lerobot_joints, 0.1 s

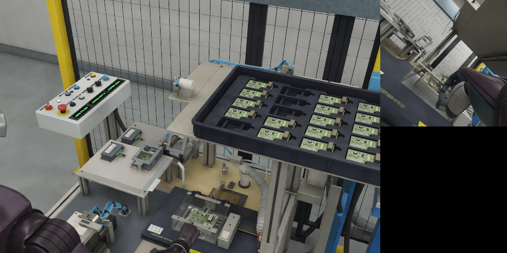R joints -1 29 -7 88 -14 -8 44, 540 -287 71, 66 0 -75, 75 0 66, 0, tips 15 30 91, 16 44 92, 6 38 52, -8 36 47, -19 35 43. Torso joints 558. Camera -359 -694 1212, 75 34 -57, 41 -91 0
{"j1.pos": -0.9, "j2.pos": 28.7, "j3.pos": -7.1, "j4.pos": 87.7, "j5.pos": -14.5, "j6.pos": -7.6, "j7.pos": 43.5, "grip.pos": 0, "thumb_x.pos": 15.0, "thumb_y.pos": 29.7, "thumb_z.pos": 90.8, "index_x.pos": 16.1, "index_y.pos": 44.2, "index_z.pos": 91.8, "middle_x.pos": 5.6, "middle_y.pos": 37.9, "middle_z.pos": 52.5, "ring_x.pos": -8.3, "ring_y.pos": 36.0, "ring_z.pos": 47.1, "little_x.pos": -18.6, "little_y.pos": 35.1, "little_z.pos": 43.0, "t1.pos": 558.3}

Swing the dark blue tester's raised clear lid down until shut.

{"j1.pos": -1.0, "j2.pos": 28.6, "j3.pos": -7.1, "j4.pos": 87.8, "j5.pos": -14.5, "j6.pos": -7.6, "j7.pos": 43.5, "grip.pos": 0, "thumb_x.pos": 15.1, "thumb_y.pos": 28.9, "thumb_z.pos": 90.8, "index_x.pos": 16.4, "index_y.pos": 45.3, "index_z.pos": 91.7, "middle_x.pos": 5.6, "middle_y.pos": 37.9, "middle_z.pos": 52.4, "ring_x.pos": -8.3, "ring_y.pos": 36.1, "ring_z.pos": 46.9, "little_x.pos": -18.3, "little_y.pos": 35.2, "little_z.pos": 43.1, "t1.pos": 558.1}
